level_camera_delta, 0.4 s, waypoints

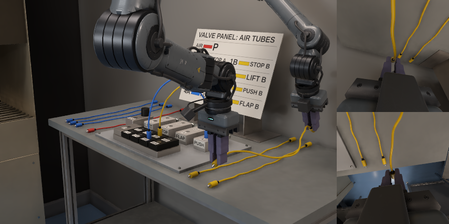R 122 376 982, 3 100 3, 66 0 -75, 13. L 443 373 1247, 26 92 28, -74 1 67, 13. Base. Camera 472, 0 25 97, 100 1 0

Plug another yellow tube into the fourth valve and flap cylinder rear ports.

R485457487519497479487 L459452464462477527487 B500500500
